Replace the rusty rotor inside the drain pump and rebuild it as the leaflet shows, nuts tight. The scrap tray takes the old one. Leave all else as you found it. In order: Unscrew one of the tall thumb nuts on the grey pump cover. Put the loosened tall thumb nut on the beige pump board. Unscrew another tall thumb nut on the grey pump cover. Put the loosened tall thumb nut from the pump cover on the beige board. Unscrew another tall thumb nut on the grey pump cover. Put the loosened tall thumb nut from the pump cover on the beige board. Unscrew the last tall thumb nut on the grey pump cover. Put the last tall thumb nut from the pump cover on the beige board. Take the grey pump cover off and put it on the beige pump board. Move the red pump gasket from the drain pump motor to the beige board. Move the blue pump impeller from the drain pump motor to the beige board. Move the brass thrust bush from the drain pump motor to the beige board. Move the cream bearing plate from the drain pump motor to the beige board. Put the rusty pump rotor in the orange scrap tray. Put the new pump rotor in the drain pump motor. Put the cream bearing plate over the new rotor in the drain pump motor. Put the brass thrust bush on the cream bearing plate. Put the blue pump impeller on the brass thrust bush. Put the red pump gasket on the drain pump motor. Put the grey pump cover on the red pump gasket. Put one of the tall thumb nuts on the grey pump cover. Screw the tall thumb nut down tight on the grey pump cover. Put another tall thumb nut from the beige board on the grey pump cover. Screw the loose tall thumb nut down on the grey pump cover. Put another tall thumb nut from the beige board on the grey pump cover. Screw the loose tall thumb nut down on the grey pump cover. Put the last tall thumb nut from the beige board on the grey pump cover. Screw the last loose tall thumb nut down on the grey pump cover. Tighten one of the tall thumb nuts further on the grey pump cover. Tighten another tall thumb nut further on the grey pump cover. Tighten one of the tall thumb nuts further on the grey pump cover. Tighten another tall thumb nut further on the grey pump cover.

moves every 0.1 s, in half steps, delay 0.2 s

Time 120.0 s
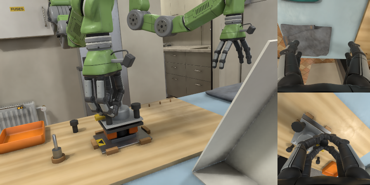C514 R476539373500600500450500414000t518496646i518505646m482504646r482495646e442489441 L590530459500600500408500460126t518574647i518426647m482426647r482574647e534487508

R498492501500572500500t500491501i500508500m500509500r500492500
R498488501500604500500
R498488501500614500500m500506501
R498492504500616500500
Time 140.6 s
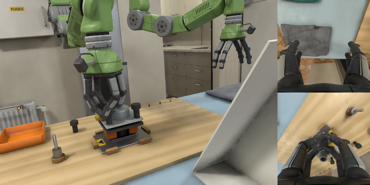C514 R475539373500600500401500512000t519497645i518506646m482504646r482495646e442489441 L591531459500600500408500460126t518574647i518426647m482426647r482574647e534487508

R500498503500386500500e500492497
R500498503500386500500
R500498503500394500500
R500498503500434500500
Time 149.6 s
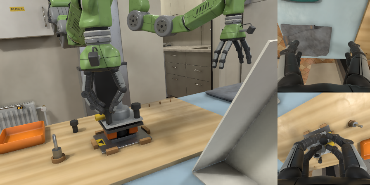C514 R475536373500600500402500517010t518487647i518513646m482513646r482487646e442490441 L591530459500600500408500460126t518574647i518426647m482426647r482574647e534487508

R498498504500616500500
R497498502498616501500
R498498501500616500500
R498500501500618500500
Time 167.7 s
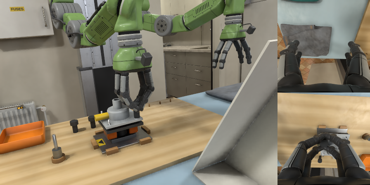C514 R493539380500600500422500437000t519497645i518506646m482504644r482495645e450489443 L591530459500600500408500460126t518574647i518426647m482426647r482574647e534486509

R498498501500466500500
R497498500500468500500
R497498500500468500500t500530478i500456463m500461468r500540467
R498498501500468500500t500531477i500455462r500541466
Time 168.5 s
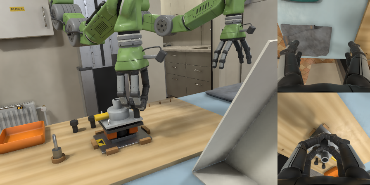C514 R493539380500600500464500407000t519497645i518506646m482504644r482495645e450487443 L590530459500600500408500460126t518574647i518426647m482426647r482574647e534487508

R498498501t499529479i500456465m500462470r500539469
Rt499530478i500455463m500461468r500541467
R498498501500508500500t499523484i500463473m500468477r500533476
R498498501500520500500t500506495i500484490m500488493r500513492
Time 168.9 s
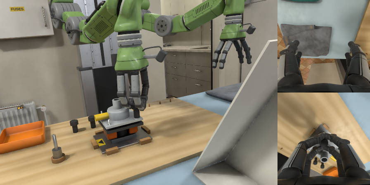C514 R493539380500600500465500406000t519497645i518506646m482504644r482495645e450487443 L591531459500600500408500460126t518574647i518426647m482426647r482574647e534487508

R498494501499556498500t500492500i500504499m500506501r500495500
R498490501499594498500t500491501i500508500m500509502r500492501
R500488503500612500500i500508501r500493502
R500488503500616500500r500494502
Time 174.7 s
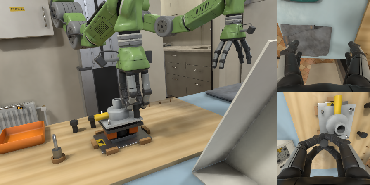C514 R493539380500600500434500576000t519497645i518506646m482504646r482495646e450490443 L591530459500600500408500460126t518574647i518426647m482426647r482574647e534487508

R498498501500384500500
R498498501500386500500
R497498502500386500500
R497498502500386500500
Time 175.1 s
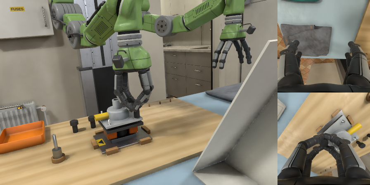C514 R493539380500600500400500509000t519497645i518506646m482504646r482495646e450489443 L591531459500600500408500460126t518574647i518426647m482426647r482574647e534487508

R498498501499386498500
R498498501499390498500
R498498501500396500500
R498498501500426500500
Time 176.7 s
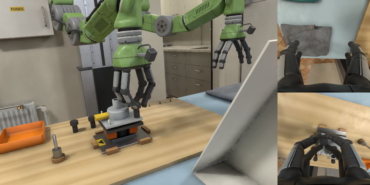C514 R493537380500600500409500459009t519487646i518512647m482512647r482487647e450488443 L591531459500600500408500460126t518574647i518426647m482426647r482574647e534487508

R497498502500618500500
R497498502500616500500
R497498502500616500500
R498500501500616500500
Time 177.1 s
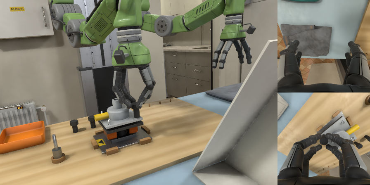C514 R493537380500600500411500546010t519486646i518513647m482513647r482487647e450489443 L591531459500600500408500460126t518574647i518426647m482426647r482574647e534487509

R498498501500618500500
R497498502500616500500
R497498502500616500500
R498498501500618500500
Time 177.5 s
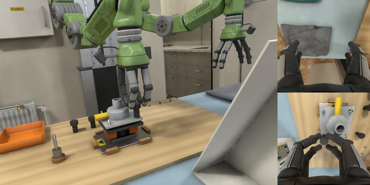C514 R493537380500600500479500598010t519486646i518513647m482513647r482487647e450491443 L591531459500600500408500460126t518574647i518426647m482426647r482574647e534487508

R498498501500618500500
R498498501500616500500
R498498501500616500500
R497498502500618500500
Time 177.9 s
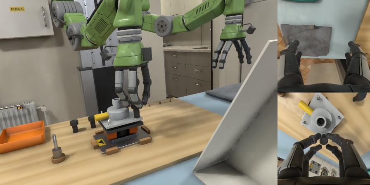C514 R493537380500600500563500578010t519486646i518513647m482513647r482487647e450492442 L591531459500600500408500460126t518574647i518426647m482426647r482574647e534487508

R497498502500618500500
R497498502500616500500
R497498502500616500500
R497500502500618500500
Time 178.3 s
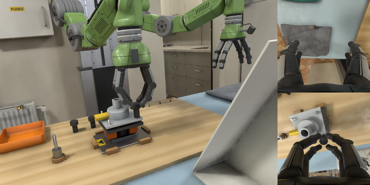C514 R493537380499600500600501500010t519486646i518513647m482513647r482487647e451492442 L591531459500600500408500460126t518574647i518426647m482426647r482574647e534487508

R498502501499616498500
R498506501499616498500
R497508502500618500500
R497508502500618500500
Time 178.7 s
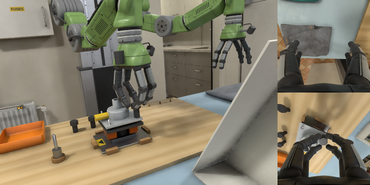C514 R493538380500600500563500422010t519486646i518513647m482513647r482487647e450493442 L591531459500600500408500460126t518574647i518426647m482426647r482574647e534487508

R497504502500586500500
R497500502499538498500
hold
hold
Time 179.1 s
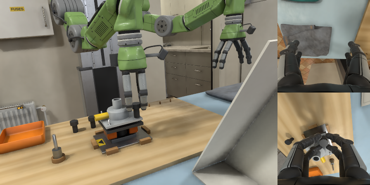C514 R493539380500600500505500400010t519486646i518513647m482513647r482487646e450494443 L591531459500600500408500460126t518574647i518426647m482426647r482574647e534487508

Ri500499500m500499500
Rt500505500i500495500m500495500r500505500
hold
Rt500505500i500494500m500495500r500505500
R498498501t500505500i500494500m500495500r500505500
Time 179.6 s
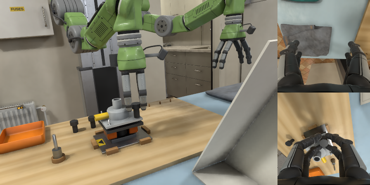C514 R493539380500600500506500400004t519490647i518510647m482510647r482490647e450494443 L591531459500600500408500460126t518574647i518426647m482426647r482574647e534487508

R498498501500486500500t500505500m500495500r500505500
R498498501500466500500t500505498i500492497m500492497r500508497
R497498502500436500500t500517491i500475485m500475486r500525486
R497500502500406500500t500522487i500468479m500469480r500532480
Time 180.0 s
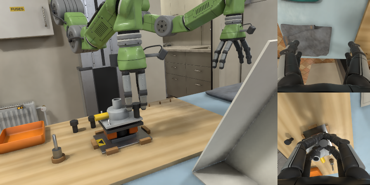C514 R493539380500600500524500403000t519494647i518506647m482506647r482493647e450494443 L591531459500600500408500460126t518574647i518426647m482426647r482574647e534487508

R498498501500392500500t500524485i500464475m500466476r500535476
R498498501500388500500t500527483i500461471m500463472r500538472
R498498504500384500500t499529480i500458466m500459467r500541467
R498498504500384500500t499532477i500455461m500457463r500544462
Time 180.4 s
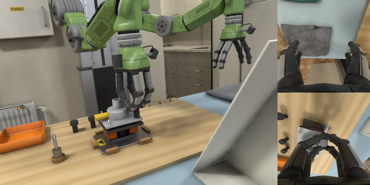C514 R493539380500600500582500442000t519496646i518505647m482504646r482495646e450493443 L591531459500600500408500460126t518574647i518426647m482426647r482574647e534487508

R498498501500386500500t499532476i500453459m500455461r500546460
R498498501500386500500
R497498502500386500500t500532476
R497498502500386500500
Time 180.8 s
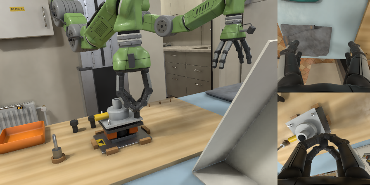C514 R493539380500600500593500536000t518497645i518505646m482504646r482495646e450493443 L591530459500600500408500460126t518574647i518426647m482426647r482574647e534487508

R498498501500386500500
R498498501500386500500
R497496502500386500500
R497498502500386500500
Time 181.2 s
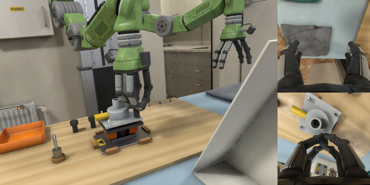C514 R493539380500600500542500591000t519497645i518505646m482504646r482495646e450492443 L591531459500600500408500460126t518574647i518426647m482426647r482574647e534487508

R498498501500384500500
R500496503499386498500
R498498504499386498500
R498498501500384500500
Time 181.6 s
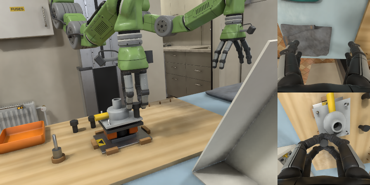C514 R493539380500600500458500591000t519497645i518505647m482504646r482495646e450490443 L591531459500600500408500460126t518574647i518426647m482426647r482574647e534487508

R498498501500384500500
R500498503500386500500
R500498503500386500500
R497498502499386498500
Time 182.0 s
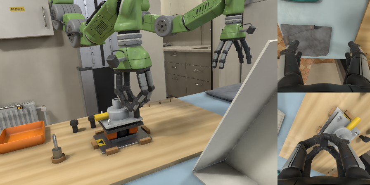C514 R493539380500600500403500526000t519497645i518505647m482504646r482495646e450488443 L591531459500600500408500460126t518574647i518426647m482426647r482574647e534487508

R497496502499386498500
R498496501500384500500
R498498501500392500500
R498496501500404500500
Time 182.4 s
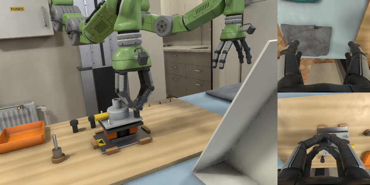C514 R493539380500600500418500443000t519497645i518505647m482504646r482495646e449486444 L591531459500600500408500460126t518574647i518426647m482426647r482574647e534487509

R498496501500416500500
R500498503500448500500
hold
Rt499530479i500455463m500458465r500543464
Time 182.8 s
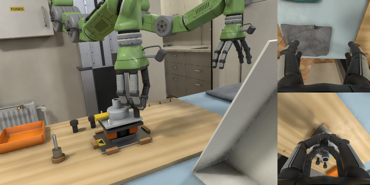C514 R493539380500600500464500407000t519497645i518505647m482504646r482495646e449484444 L591531459500600500408500460126t518574647i518426647m482426647r482574647e534487508

Rt499530478i500454461m500457463r500544463
Rt500528480i500457465m500460467r500541467
R498496501500508500500t500520487i500466477m500469478r500532478
R498496501500522500500t500504496i500488492m500490493r500511493
R498492501499560498500t500492501i500506499m500507500r500494500
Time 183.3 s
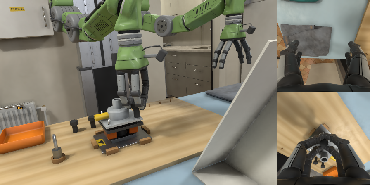C514 R493539380500600500460500408000t519496645i518505647m482504646r482495646e449484444 L590530459500600500408500460126t518574647i518426647m482426647r482574647e534487508

R498490501499596498500t500491501i500508500m500509500r500492500
R497488502500612500500m500507501r500493501
R497490502500618500500m500505501r500495501
R498494501500618500500m500502501
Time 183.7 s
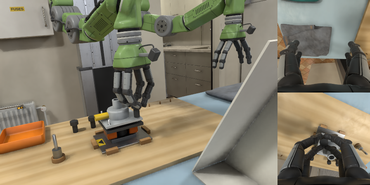C514 R493537380500600500410500457009t519487646i518512646m482512646r482488646e449486444 L591531459500600500408500460126t518574647i518426647m482426647r482574647e534487509

R498498501500616500500
R497498502500616500500
R497498502500618500500
R497500502500618500500
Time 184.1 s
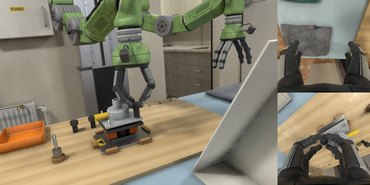C514 R493537380500600500406500533010t519486646i518513646m482514647r482487646e450488443 L591531459500600500408500460126t518574647i518426647m482426647r482574647e534487509

R498500501500618500500
R498498501500616500500
R498498501500616500500
R497498502500618500500
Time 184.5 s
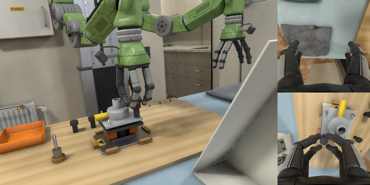C514 R493537380500600500467500594011t519486646i518513646m482514647r482487646e450490443 L591531459500600500408500460126t518574647i518426647m482426647r482574647e534487508

R498498501500618500500
R497500502500616500500
R497498502500616500500
R497498502500618500500
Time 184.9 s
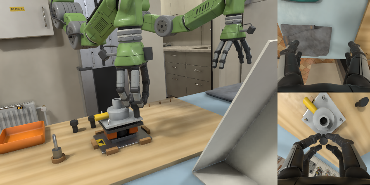C514 R493537380500600500552500585011t519486646i518513646m482514647r482487646e450491443 L591531459500600500408500460126t518574647i518426647m482426647r482574647e534487508

R498498501500616500500
R498498501500616500500
R497498502500618500500
R497498502500618500500
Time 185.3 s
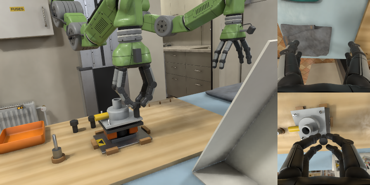C514 R493537381499600500600501502011t519486646i518513646m482514647r482487646e451492442 L591531459500600500408500460126t518574647i518426647m482426647r482574647e534487508

R497498500499616498500
R496502501499616498500
R497508502500616500500
R498508501500618500500
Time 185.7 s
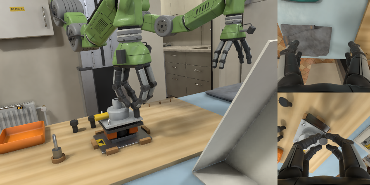C514 R493537380500600500572500431011t519486646i518513646m482514647r482487646e450493442 L591531459500600500408500460126t518574647i518426647m482426647r482574647e534487508

R498506501500610500500
R497504502500568500500
hold
hold
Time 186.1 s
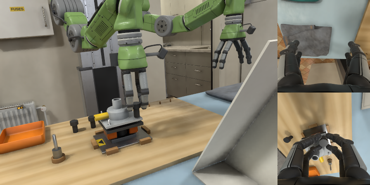C514 R493539380500600501507501400011t519486646i518513646m482514647r482487646e450493442 L591531459500600500408500460126t518574647i518426647m482426647r482574647e534487508

R497498502499500498500
hold
hold
Rt500502500i500498500m500497500r500502500
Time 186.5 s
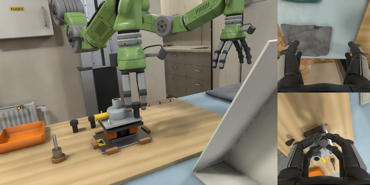C514 R493539380500600500506500400011t519486646i518513646m482514647r482487646e450494443 L591531459500600500408500460126t518574647i518426647m482426647r482574647e534487509

Rt500504500i500496500m500495500r500504500
Rm500495500r500505500
Rt500504500i500495500m500495500r500505500
Rt500504500i500495500m500495500r500505500
Rt500504500i500495500m500495500r500505500
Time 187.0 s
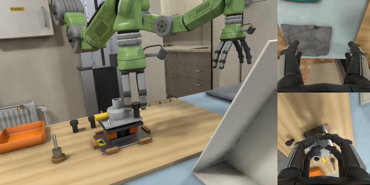C514 R493539380500600500506500400003t519490646i518509646m482509647r482491647e450494443 L591531459500600500408500460126t518574647i518426647m482426647r482574647e534487508

R498498501500496500500t500504500
R498498501500478500500t500510496i500485493m500483492r500516493
R500498503500456500500t500518491i500474485m500473484r500526485
R498498504500426500500t500519489i500471483m500470482r500529482
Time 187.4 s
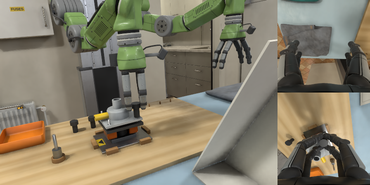C514 R493539380500600500513500401000t519494647i518506647m482506647r482494647e450494443 L591531459500600500408500460126t518574647i518426647m482426647r482574647e534487508

R497498502500398500500t500522487i500468479m500467478r500533478
R498496501500388500500t500524484i500464474m500464474r500537474
R498496501500386500500t499527481i500460469m500460469r500540469
R498498501500384500500t499530479i500457464m500457464r500544464
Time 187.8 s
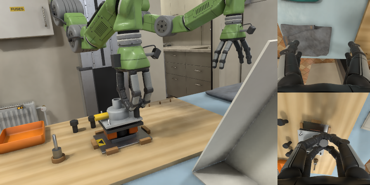C514 R493539380500600500573500432000t519496646i518505646m482504646r482495647e450493443 L591531459500600500408500460126t518574647i518426647m482426647r482574647e534487508

R497498502500384500500t499532476i500454459m500455459r500546459
R497498502500386500500t500532476m500455459
R498498501500386500500
R500498503500386500500
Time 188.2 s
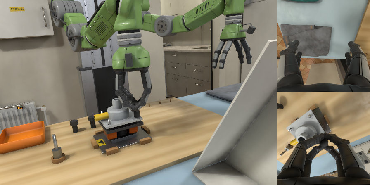C514 R493539380500600500599500513000t518496645i518505646m482504646r482495646e450492443 L591531459500600500408500460126t518574647i518426647m482426647r482574647e534487509

R498498504500386500500
R497498502500384500500
R497498502500386500500
R497498502500386500500
